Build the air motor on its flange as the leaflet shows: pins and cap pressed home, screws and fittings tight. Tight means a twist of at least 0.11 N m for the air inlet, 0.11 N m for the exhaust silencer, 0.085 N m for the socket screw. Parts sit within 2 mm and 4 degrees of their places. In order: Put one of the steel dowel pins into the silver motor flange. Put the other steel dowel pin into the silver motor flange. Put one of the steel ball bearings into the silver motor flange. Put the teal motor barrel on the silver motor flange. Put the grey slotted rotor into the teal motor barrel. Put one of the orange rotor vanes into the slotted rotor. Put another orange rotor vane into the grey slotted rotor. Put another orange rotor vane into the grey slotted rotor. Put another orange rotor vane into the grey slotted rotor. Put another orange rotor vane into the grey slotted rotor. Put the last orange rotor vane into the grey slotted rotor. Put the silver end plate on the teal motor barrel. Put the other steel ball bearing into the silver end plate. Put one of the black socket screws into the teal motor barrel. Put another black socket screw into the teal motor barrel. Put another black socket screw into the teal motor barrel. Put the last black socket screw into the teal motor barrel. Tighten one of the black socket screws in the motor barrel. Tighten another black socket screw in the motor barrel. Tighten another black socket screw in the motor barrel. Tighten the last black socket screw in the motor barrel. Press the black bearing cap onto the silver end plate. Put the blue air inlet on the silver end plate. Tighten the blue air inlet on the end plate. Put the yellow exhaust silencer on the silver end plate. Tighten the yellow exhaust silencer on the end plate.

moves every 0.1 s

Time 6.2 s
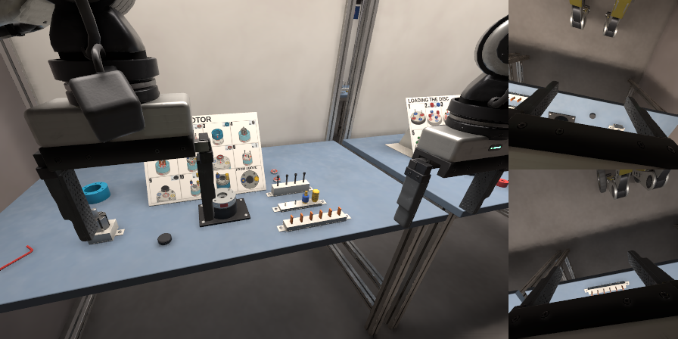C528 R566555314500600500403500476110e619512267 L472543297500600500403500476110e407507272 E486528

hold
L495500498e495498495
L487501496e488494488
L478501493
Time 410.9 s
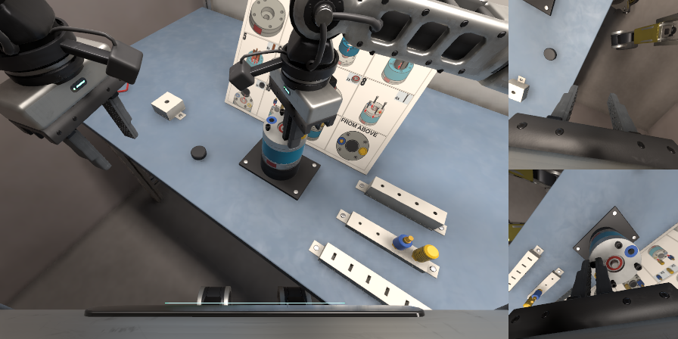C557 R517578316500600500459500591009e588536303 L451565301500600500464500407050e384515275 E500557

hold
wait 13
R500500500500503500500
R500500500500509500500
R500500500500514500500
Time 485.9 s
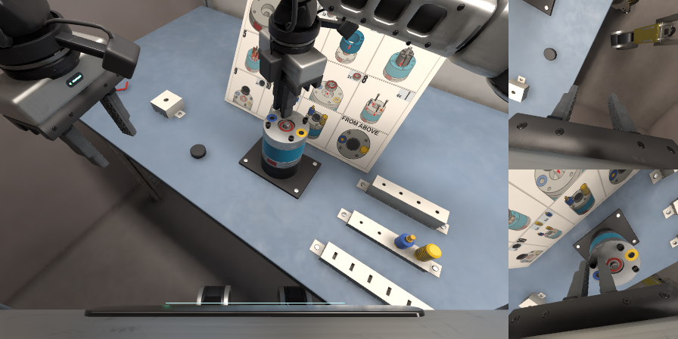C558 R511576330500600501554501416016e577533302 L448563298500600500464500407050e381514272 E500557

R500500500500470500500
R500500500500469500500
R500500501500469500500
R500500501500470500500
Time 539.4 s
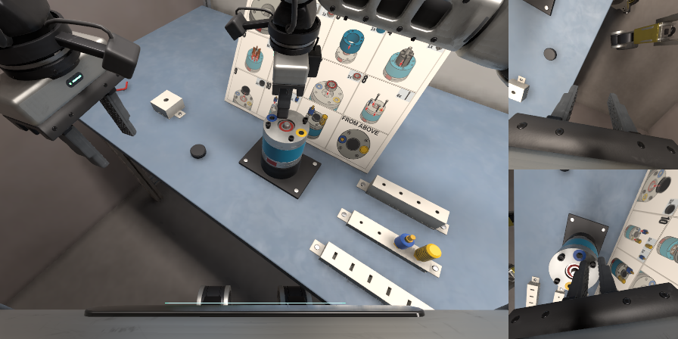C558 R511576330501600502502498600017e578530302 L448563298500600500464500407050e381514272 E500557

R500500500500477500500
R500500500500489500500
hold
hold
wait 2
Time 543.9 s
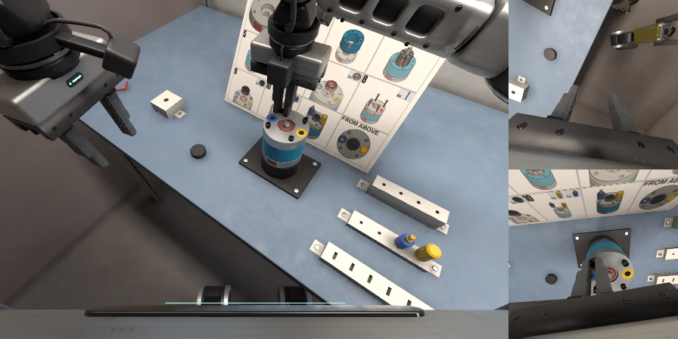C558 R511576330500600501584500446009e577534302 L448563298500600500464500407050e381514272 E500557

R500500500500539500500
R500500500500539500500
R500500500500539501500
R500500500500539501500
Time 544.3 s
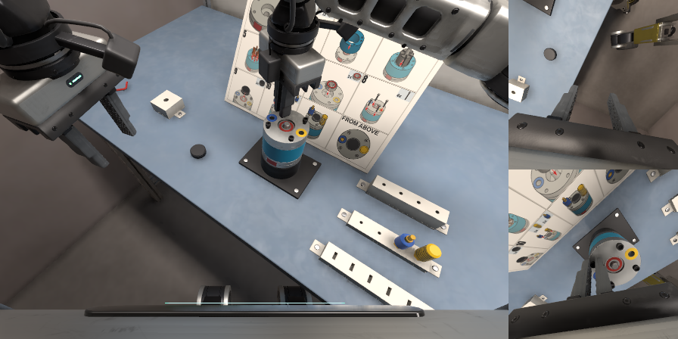C558 R511576330500600500540500408009e577535302 L448563298500600500464500407050e381514272 E500557

R500500500500530500500
R500500500500515500500
hold
hold
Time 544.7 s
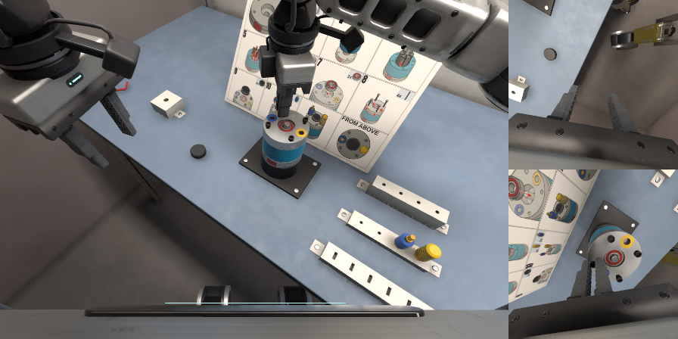C558 R511576330500600500513500401009e576535302 L448563298500600500464500407050e381514272 E500557

R500500500500500500508
hold
hold
hold
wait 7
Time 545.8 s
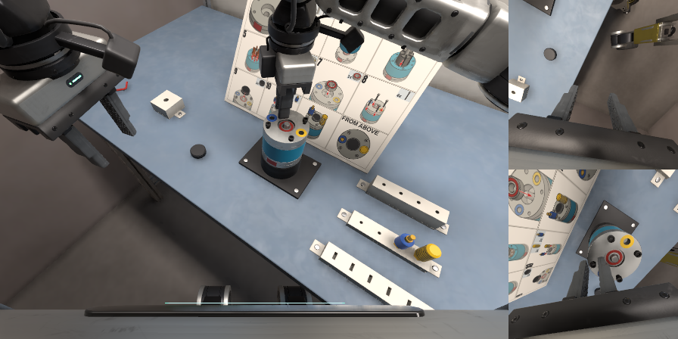C558 R511576330500600500513500401017e576535302 L448563298500600500464500407050e381514272 E500557

R500500500500493500500
R500500500500481500500
R500500500500472500500
R500500500500470500500
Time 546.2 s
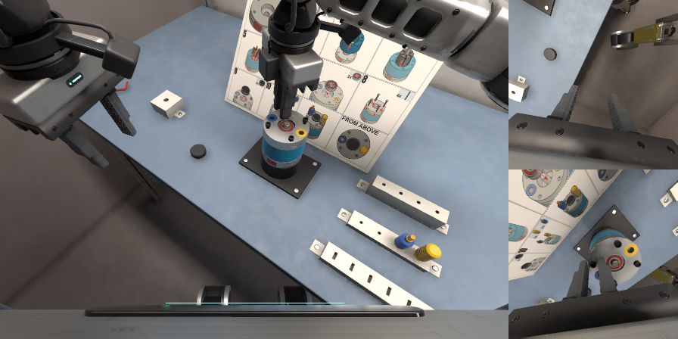C558 R511576330500600500542500409017e577535302 L448563298500600500464500407050e381514272 E500557

R500500500500470499500
R501500500500469499500
R500500500500469500500
R500500500500470500500
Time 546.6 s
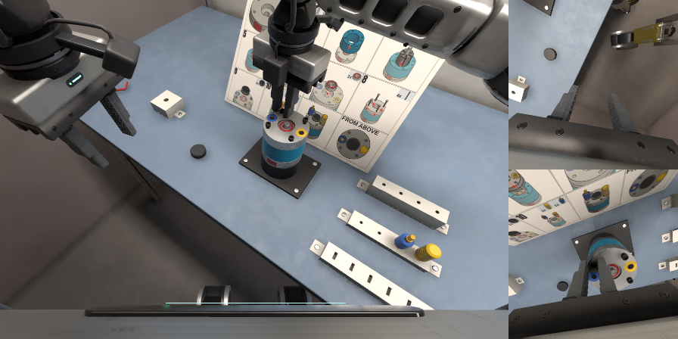C558 R511576330500600501578500438017e577534302 L448563298500600500464500407050e381514272 E500557

R500500500500470500500
R500500500500470500500
R500500500500469499500
R500500500500469499500
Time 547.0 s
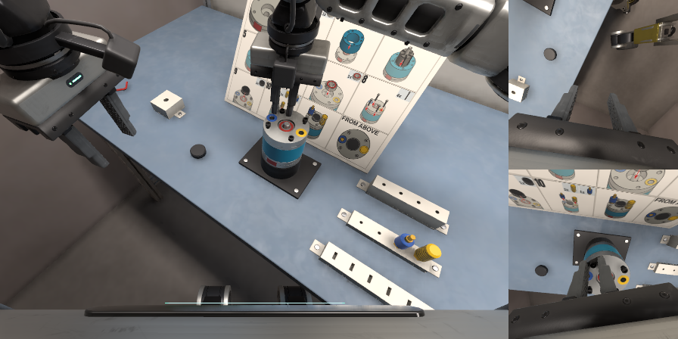C557 R515577334501600501598499479017e580534306 L451564303500600500463500407050e384514278 E500557

R500500500500470500500
R501500500500470500500
R501500500500470500500
R500500500500470500500
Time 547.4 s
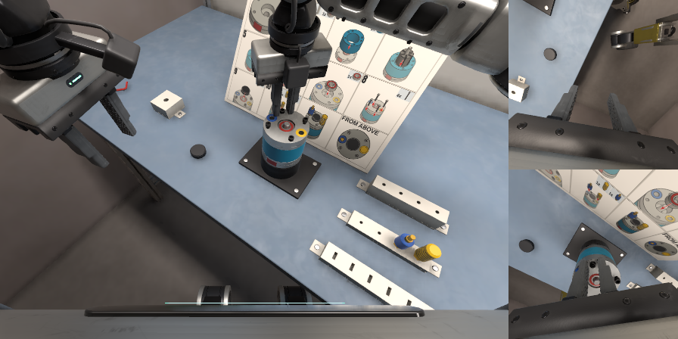C558 R512576330501600501597499525017e577532302 L448563298500600500464500407050e381514272 E500557

R500500500500469499500
R500500500500469499500
R499500500499470500500
R500500500499470500500
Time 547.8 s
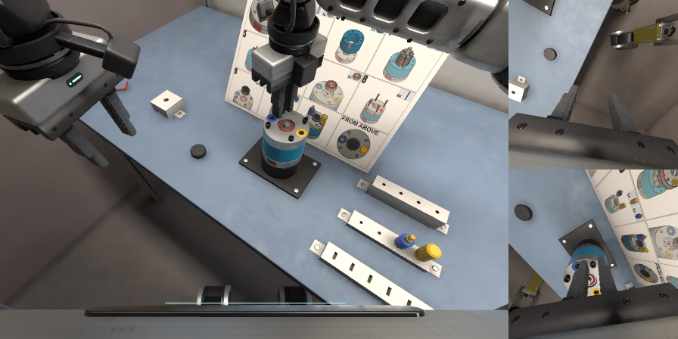C558 R511576330501600501575499566017e577532302 L448563298500600500464500407050e381514272 E500557

R500500500500470500500
R500500500500470500500
R500500500500469500500
R500500500500469500500
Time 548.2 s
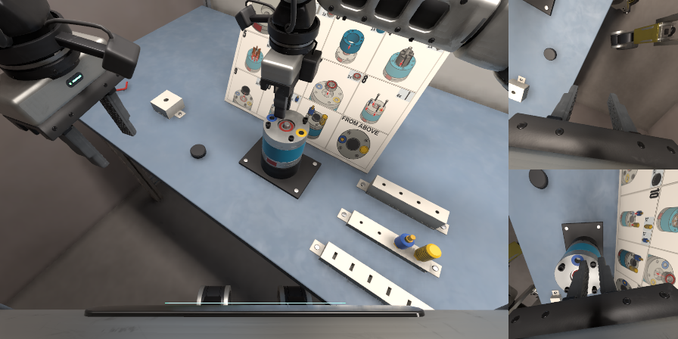C558 R511576330501600501537499593017e577531302 L448563298500600500464500407050e381514272 E500557

R500500500500470500500
R500500500500470499500
R500500500500469499500
R500500500500476500500
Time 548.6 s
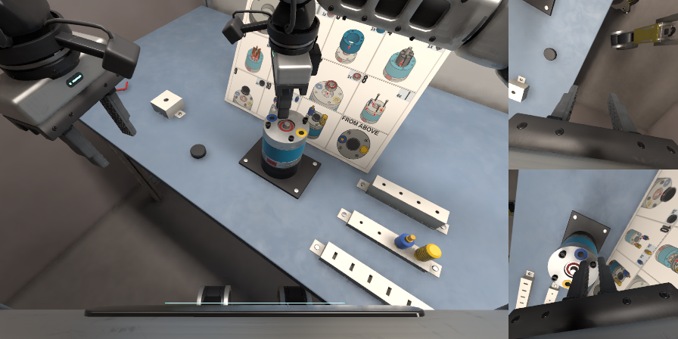C558 R511576330501600501492499600017e577530302 L448563298500600500464500407050e381514272 E500557

hold
R500500500500498500500
hold
hold
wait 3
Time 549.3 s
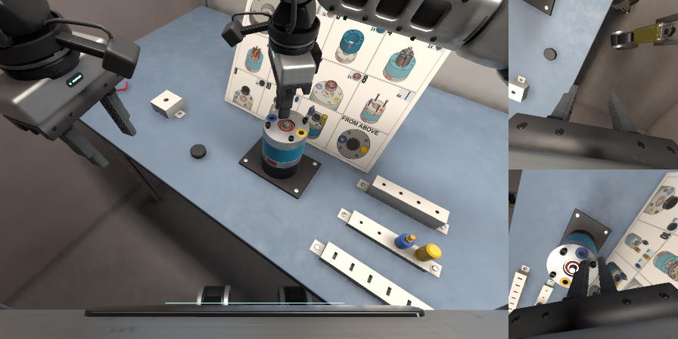C558 R511576330501600502488499599017e578530302 L448563298500600500464500407050e381514272 E500557

R500500500500500500496
hold
R500500500500500500497
hold
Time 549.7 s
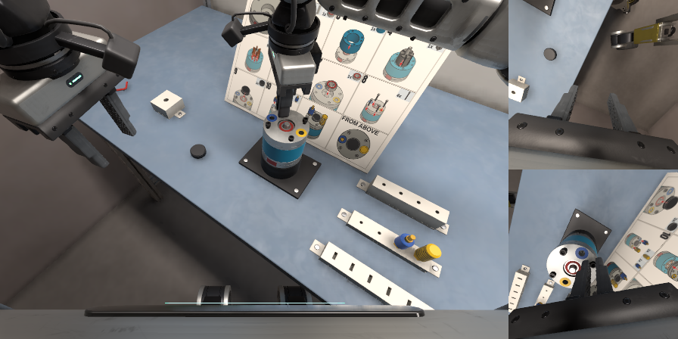C558 R511576330501600502488499599010e578530302 L448563298500600500464500407050e381514272 E500557

R500500500500500500497
hold
hold
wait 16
R500500500500509500500
